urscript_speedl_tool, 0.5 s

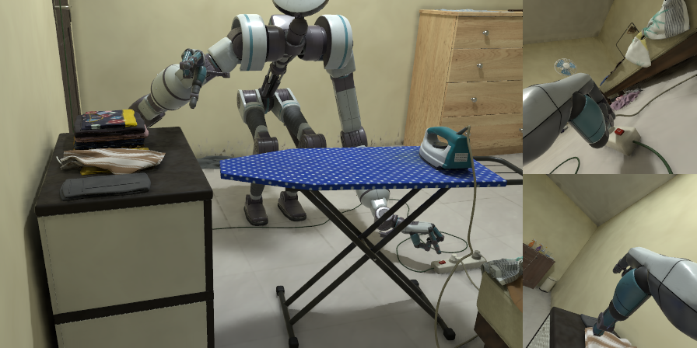R -200 255 1384, -6 50 -86, -3 -86 -50, 85, tips 21 -14 152, 21 129 153, 9 55 93. L 746 990 1746, 62 71 -33, -62 70 34, 0, tips 30 -54 100, 26 -60 154, 8 -54 94. Camera 1082, 1 36 93, 100 -2 0

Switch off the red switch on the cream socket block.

speedl(in_tool([0.000, 0.000, 0.000, 0.00, 0.00, 0.00]), a=5) # right
rq_move(73) # right
set_thumb([0.000, 0.000, 0.000]) # right
set_index([0.000, 0.000, 0.000]) # right
set_middle([0.000, 0.000, 0.000]) # right
speedl(in_tool([0.001, -0.009, -0.022, 0.00, 0.00, 0.00]), a=5) # left
rq_move(255) # left
set_thumb([0.000, 0.000, 0.000]) # left
set_index([0.000, 0.000, 0.000]) # left
set_middle([0.000, 0.000, 0.000]) # left
